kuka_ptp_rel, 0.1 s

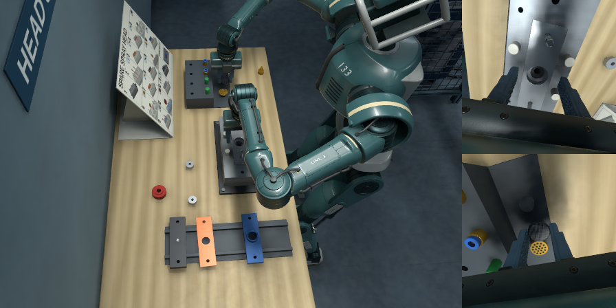R joints 81 51 -98 105 -99 77 -41, 441 -232 47, 0 0 -100, -99 -10 0, 32. L joints 79 33 -85 114 81 -93 -4, 388 90 111, 0 0 -100, 99 11 0, 62. Torso joints 444. Base. Camera 452 875 1179, -3 -56 -83, -100 -2 5

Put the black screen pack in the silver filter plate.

R: PTP_REL {A1 1.30, A2 -1.30, A3 1.06, A4 0.91, A5 1.24, A6 1.94, A7 1.93}
R: GRIP(0.6)
L: PTP_REL {A1 1.06, A2 1.39, A3 1.16, A4 0.01, A5 1.57, A6 -1.07, A7 -1.35}
